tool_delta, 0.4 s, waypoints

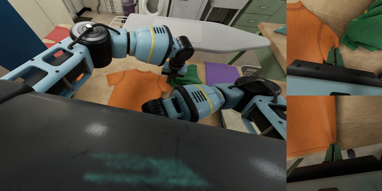R 34 484 79, 0 100 0, 98 0 -21, 4. L 150 456 328, 0 100 0, 98 0 -20, 4. Base. Head 11 63. Camera 1320, 0 89 46, 100 0 0

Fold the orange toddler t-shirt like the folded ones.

R500524498499500500500 L499521492500500499499 B500500500 E501500
